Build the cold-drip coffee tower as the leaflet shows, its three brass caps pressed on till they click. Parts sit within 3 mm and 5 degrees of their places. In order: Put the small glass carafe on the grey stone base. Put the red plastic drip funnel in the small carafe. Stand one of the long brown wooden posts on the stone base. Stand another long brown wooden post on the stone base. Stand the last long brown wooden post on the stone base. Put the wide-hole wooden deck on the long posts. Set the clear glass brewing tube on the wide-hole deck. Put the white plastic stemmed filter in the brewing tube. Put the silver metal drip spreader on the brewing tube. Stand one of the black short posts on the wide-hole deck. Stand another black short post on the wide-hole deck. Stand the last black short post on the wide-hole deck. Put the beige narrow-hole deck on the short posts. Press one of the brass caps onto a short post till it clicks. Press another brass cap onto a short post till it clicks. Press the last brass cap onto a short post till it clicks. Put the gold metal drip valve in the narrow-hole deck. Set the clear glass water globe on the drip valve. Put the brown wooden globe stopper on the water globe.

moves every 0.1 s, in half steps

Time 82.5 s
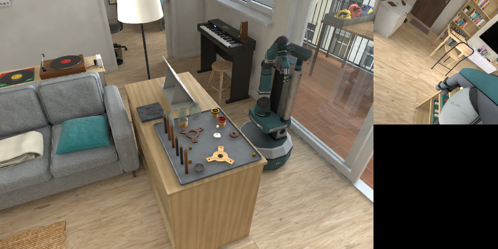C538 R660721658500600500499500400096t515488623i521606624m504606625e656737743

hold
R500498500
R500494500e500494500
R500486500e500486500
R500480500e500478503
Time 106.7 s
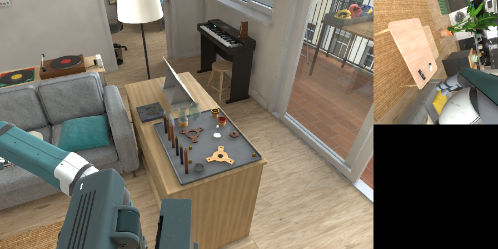C538 R341646390495586551405512470096t515488623i521606624m504606625e444636347

B564495415
B566494413
B567494412
B568494412
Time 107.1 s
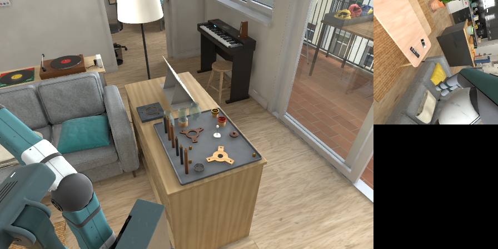C538 R329646423508586551401512494096t515488623i521606624m504606625e418636356

B569494412
B568494412
B567494413
B566494415
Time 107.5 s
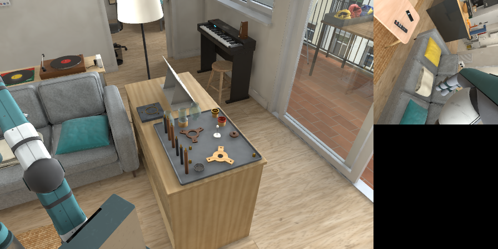C538 R325646459521586547403512520096t515488623i521606624m504606625e394636371

B565494417
B563494419
B560495424
B557495428
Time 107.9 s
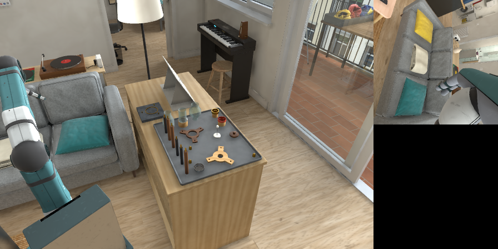C538 R330646493531586541410513542096t515488623i521606624m504606625e376636391

B555496430
B551496435
B547496440
B543497445
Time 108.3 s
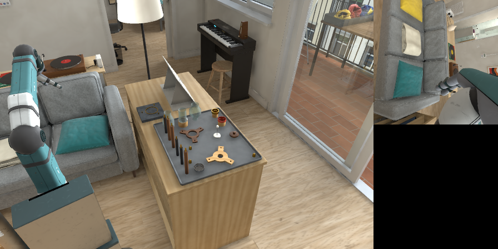C538 R340646519539586534420512559096t515488623i521606624m504606625e365636410

R500500500 B538497453
B534498459
B529498465
B523498473
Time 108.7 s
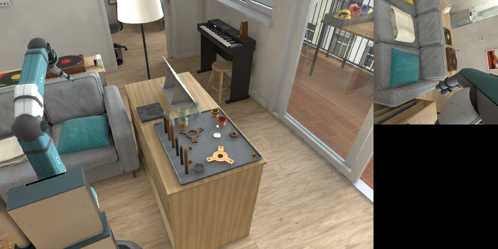C538 R349646535543586529429512569096t515488623i521606624m504606625e360636424

R500498497 B518499479
B513499487
R499500498 B507499493
B504499496
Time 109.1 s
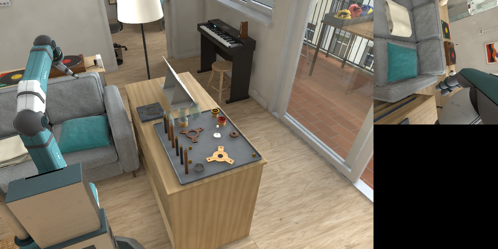C538 R352646541544586527432512572096t515488623i521606624m504606625e359636429

B510499498
B523499498
B537499502
B548500507
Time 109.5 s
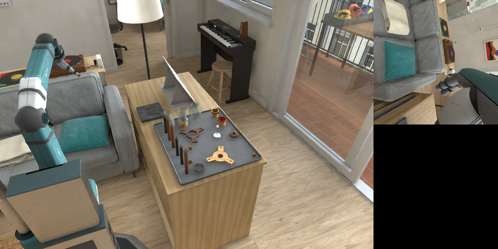C538 R352646549544586526433512574096t515488623i521606624m504606625e356636437

B557500509
B563501509
B565501508
B564501507
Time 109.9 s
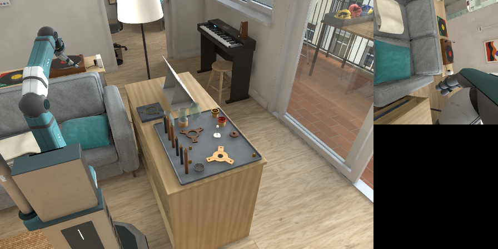C538 R343646573544586526433512573096t515488623i521606624m504606625e347636461

B559501505
B551501505
B541501505
B528501504
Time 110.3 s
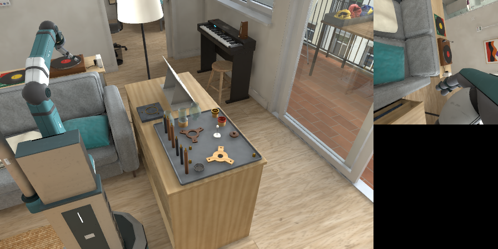C538 R335646593544586526433513573096t515488623i521606624m504606625e340636481

B513501503
B503501498
B499501490
B500501481
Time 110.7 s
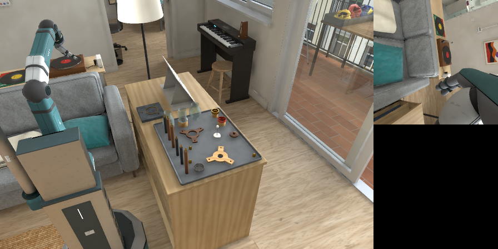C538 R334646595544586527432512573096t515488623i521606624m504606625e339636484

B500501474
B500501468
R502498499 B499501461
B500501455
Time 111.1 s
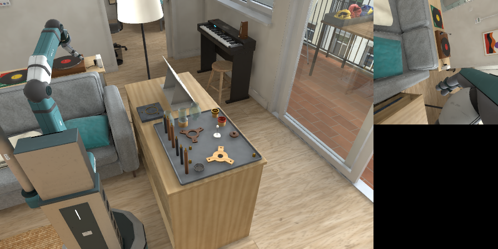C538 R344646596546586523439512578096t515488623i521606624m504606625e340636485

B500501449
B500501444
R502500499 B500501438
B500501433
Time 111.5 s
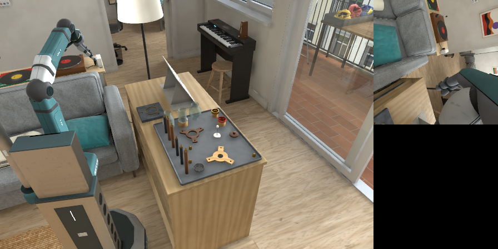C538 R364646594549586515452512587096t515488623i521606624m504606625e342636485

B500501428
B500501424
R502500499 B500501421
B500501418
